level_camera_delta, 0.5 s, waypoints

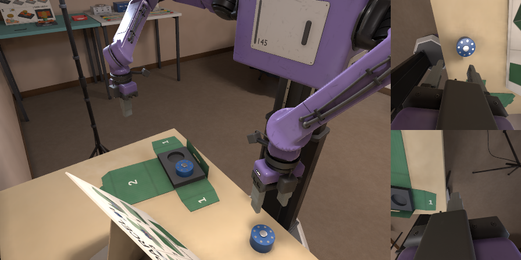R -242 481 807, -1 100 0, -73 0 69, 0. L 178 486 408, -1 100 0, -95 -1 -30, 60. Base. Camera 589, 0 57 82, 100 -1 0

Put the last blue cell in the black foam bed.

R495504498500500499500 L494503498500500499500 B502500497
